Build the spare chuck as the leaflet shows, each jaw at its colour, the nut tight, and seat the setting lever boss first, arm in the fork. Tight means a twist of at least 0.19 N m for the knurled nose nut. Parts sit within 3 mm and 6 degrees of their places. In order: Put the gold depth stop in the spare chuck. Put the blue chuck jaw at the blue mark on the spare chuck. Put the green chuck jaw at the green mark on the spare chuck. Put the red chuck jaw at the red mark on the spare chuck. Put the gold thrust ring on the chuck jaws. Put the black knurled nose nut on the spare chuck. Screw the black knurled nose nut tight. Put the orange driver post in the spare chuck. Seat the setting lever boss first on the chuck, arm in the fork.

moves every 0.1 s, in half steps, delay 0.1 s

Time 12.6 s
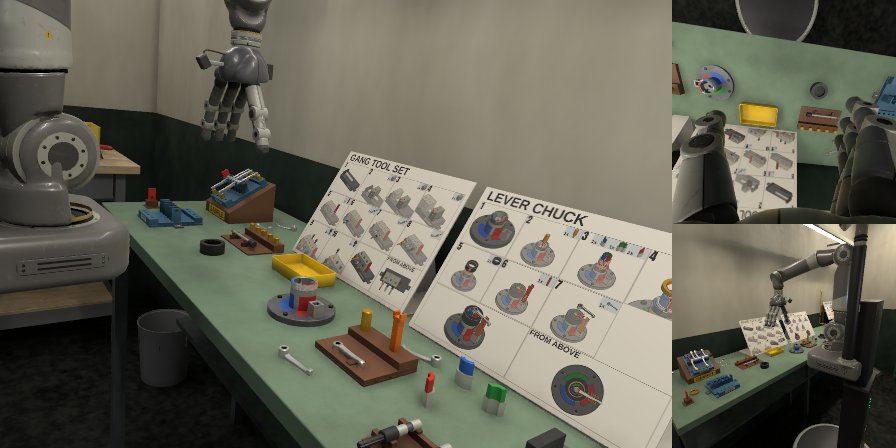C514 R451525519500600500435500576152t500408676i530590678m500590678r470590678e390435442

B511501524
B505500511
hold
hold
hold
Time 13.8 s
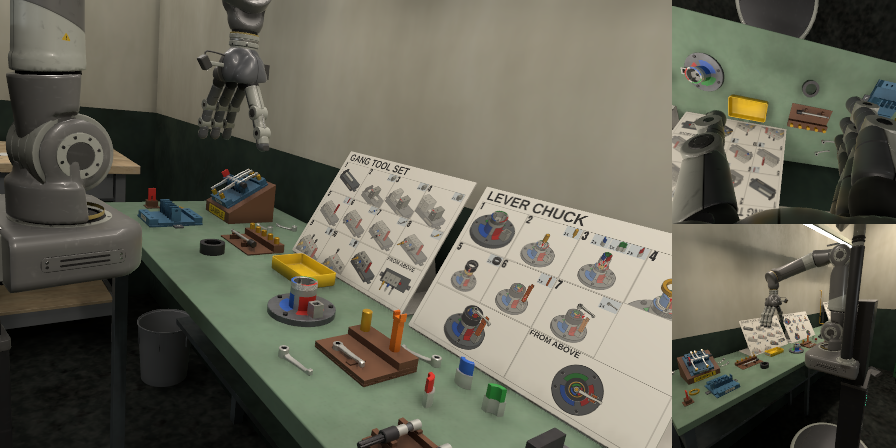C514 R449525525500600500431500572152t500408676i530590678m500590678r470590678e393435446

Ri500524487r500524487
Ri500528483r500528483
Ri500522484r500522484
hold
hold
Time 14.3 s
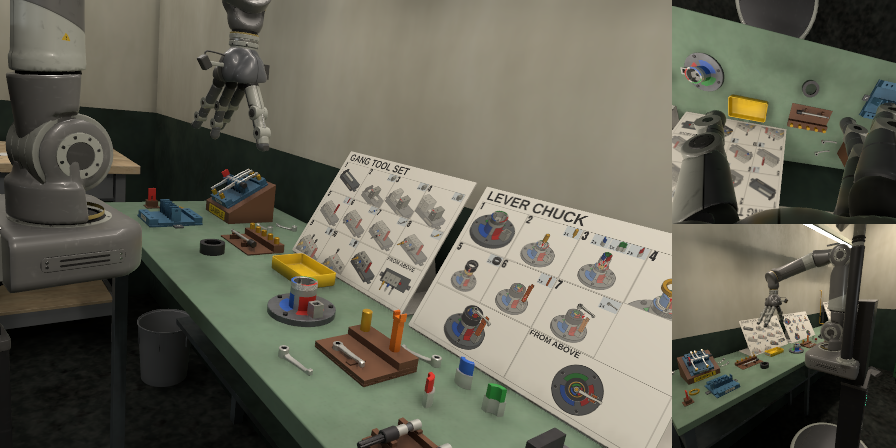C514 R449525525500600500431500572152t500407676i530621660m500590678r470621660e393435446

Ri500505496r500505496
Rt500503500i500504497m500498500r500504497
R506502494500504500500t500511500m500489500
R512504485500510500500t500512500m500488500
R526512470500522500500t500511499m500489499
R539524457500534500500t500508499m500490499
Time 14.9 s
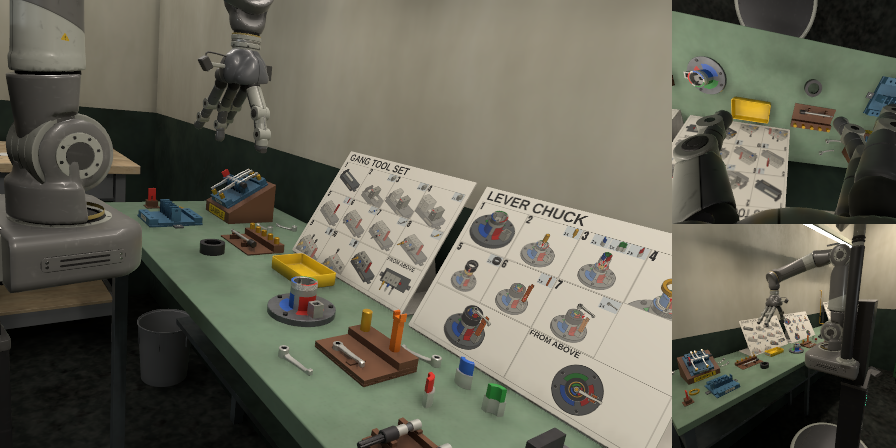C514 R451526522500600500435500576138t500418677i530623658m500579679r470623658e393435446

R555538440500544500500t500507500m500489500
R566548428500550500500t500506500m500488500
R571552421500550500500t500507500m500488500
R574554418499546498500t500507500m500488500
R576554417499544498500t500508500m500488500
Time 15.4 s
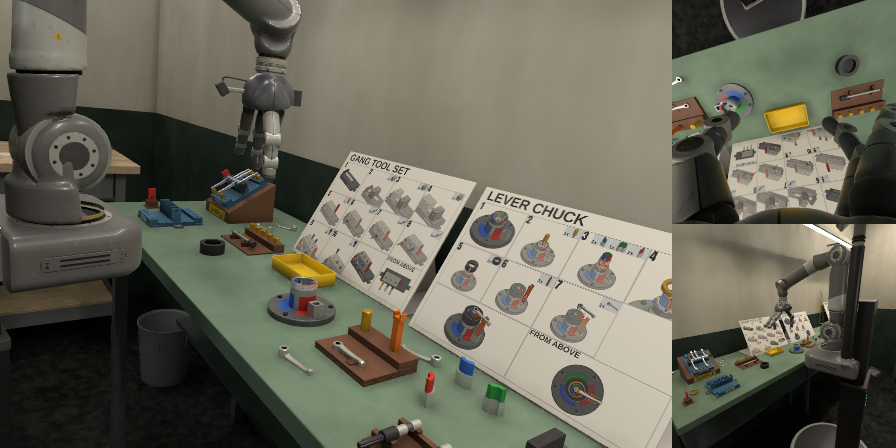C514 R468538504499600500474500596111t500428676i530623659m500562678r470623659e394435446

R576554417499542498500t500508499m500488500
R576552415499540498500t500509499m500488500
R576550415501540497500t500509500m500488500
R577550416501542497500t500509500m500488500
R579550415499542498500t500510500m500488500
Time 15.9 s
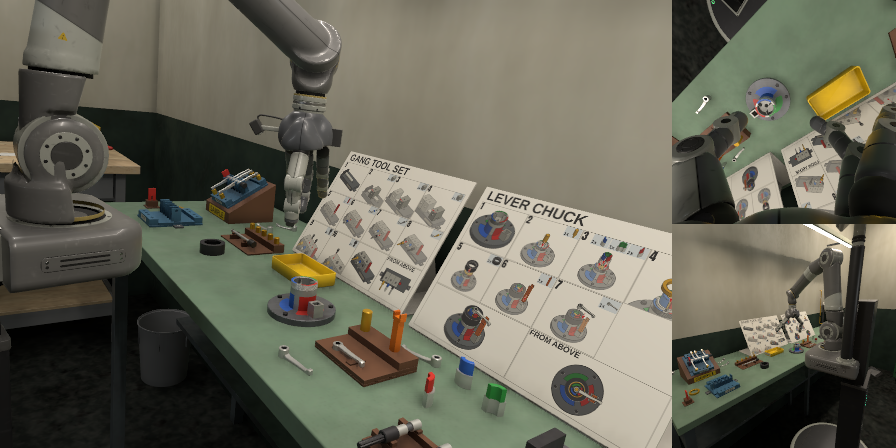C514 R489552481499600500514500599083t500439676i530623659m500545678r470623659e406435453

R579548415499544498500t500510500m500488500
R580546417499546498500t500510500m500489500
R578546418499550498500t500512500m500495500
R575544420499556498500t500512500m500496500
R565538431500550496500t500512500
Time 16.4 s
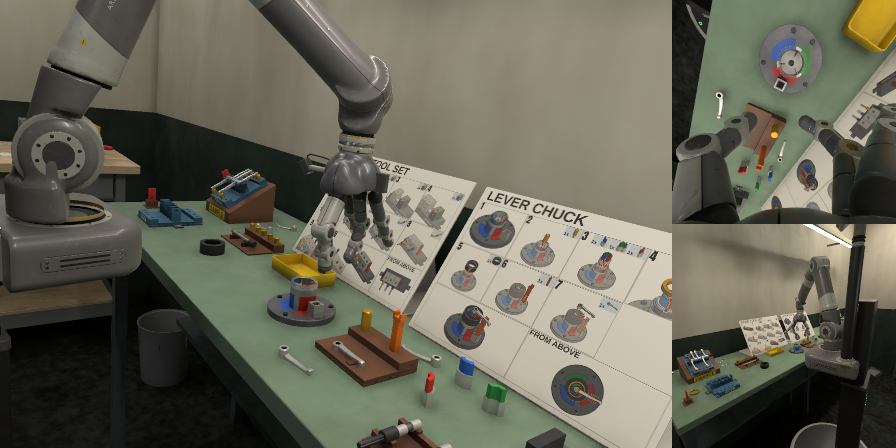C514 R510566458498600500557501582054t500453676i530623659m500531678r470623659e427441459

R554530443500542496500t500512500m500498500
R537522461499528498500t500505500m500498500
R522518479499512498500t500507498i500499500m500486496r500499500
R510510494t500505500i500502498m500499500r500502498
R503502498t500505500m500502501
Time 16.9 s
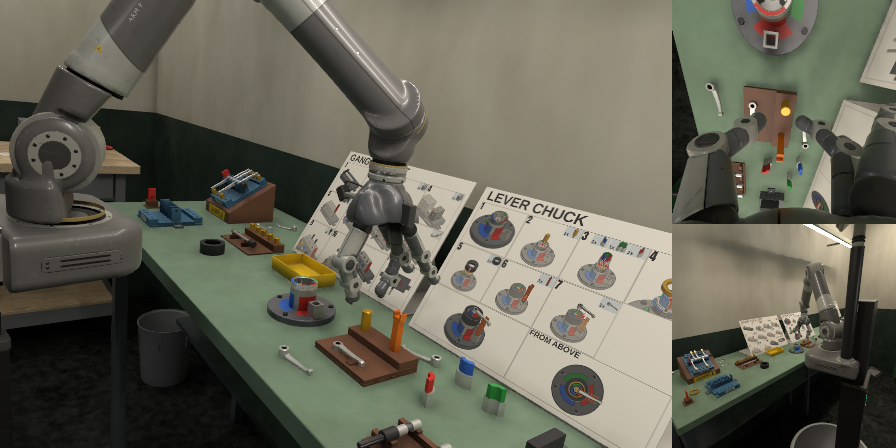C514 R521573446499600500578501563034t500465675i530621660m500523677r470621660e442447461

Rt500501500m500503501r500504496
Rt500502501i500505496m500504501r500505496
Rt500501500
Ri500502498
hold
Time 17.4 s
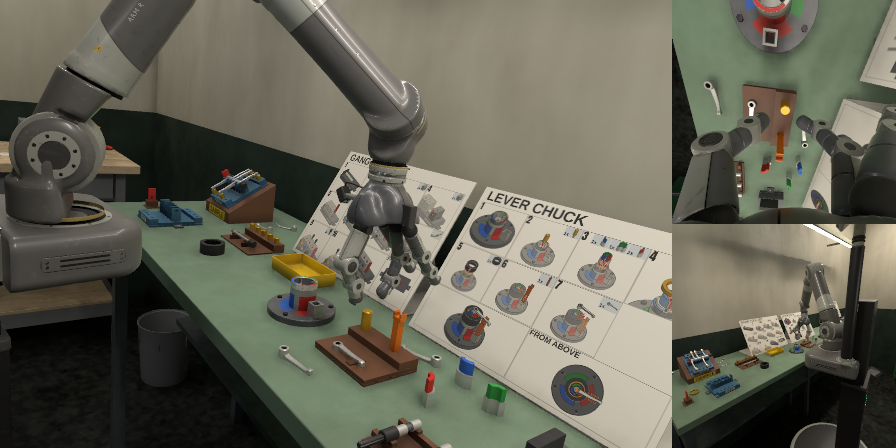C514 R522573446500600500577500563035t500469676i530624658m500527678r470622659e442447460

hold
R500508504
R503520508
R503532508
R502536503502502499500
R500532500
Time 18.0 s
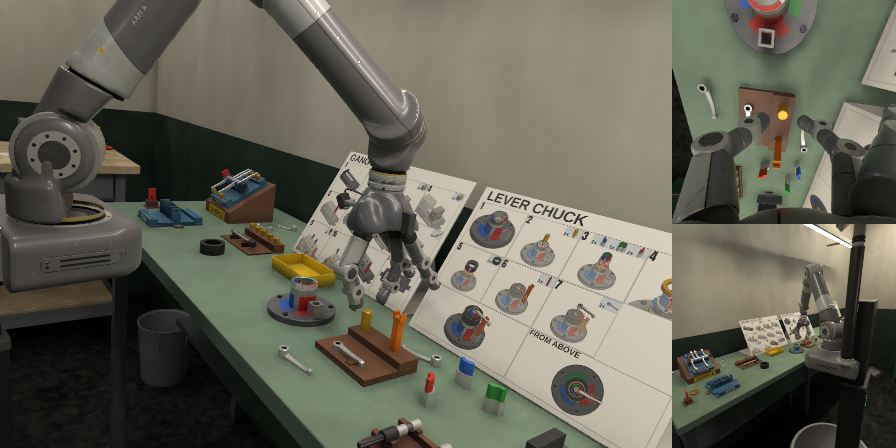C514 R522577447500600500577500563036t500469676i530624657m500528678r470624658e444449461

R499522498500500500500
R500512500
R500504500
hold
hold
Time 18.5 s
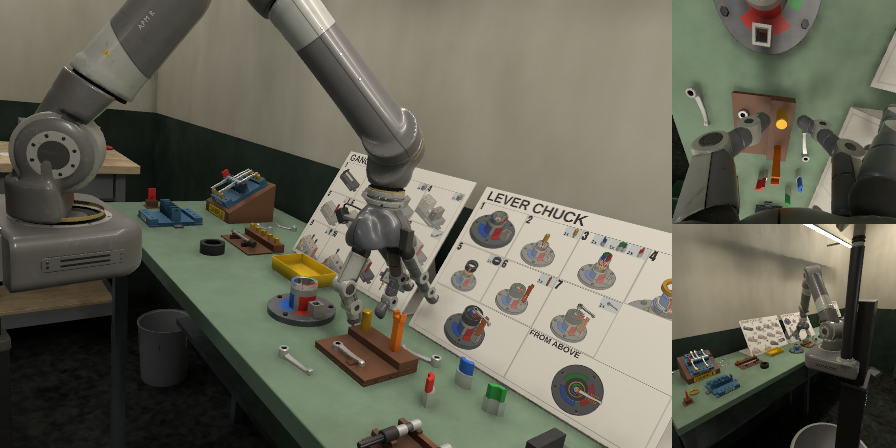C514 R522583447500600500578500563036t500469676i530624657m500528678r470624658e447451462

hold
Rt500504500m500495500r500501499
Rt500505500
Rm500495500
Rt500505500m500495500
Rt500504500m500495500
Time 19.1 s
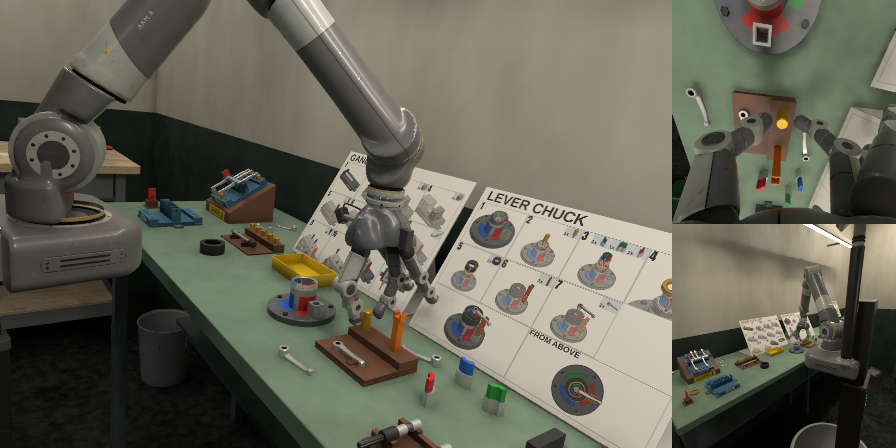C514 R522582447500600500578500563028t500473676i530624657m500524678r470623659e447451462

Rt500504500m500495500
Rt500504500m500494500
Rt500504500m500495500
Rt500504500m500494500
Rt500499500m500494500
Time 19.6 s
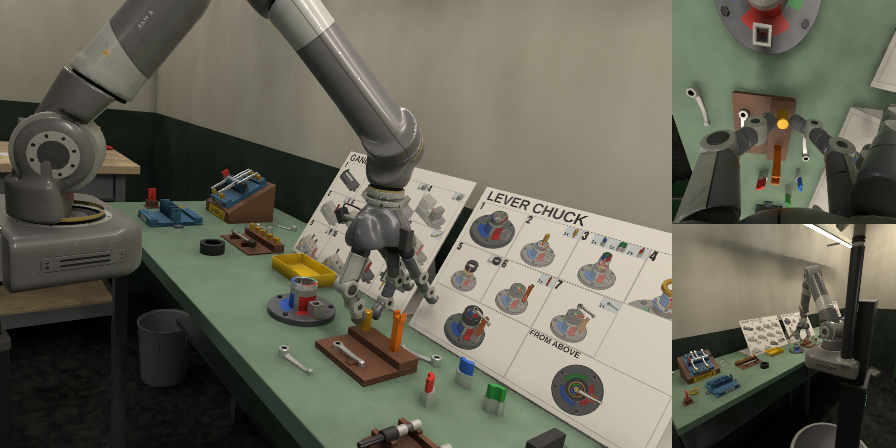C514 R522582447500600500578500563016t500478676i530624657m500517678r470623659e447451462

Rt500503499i500499501m500493497r500501499
Rt500508497i500494505m500488494r500498502
Rt500513495i500493506m500484492r500494505
R500494500i500493506r500491507
R500488500i500492506m500484493r500491507
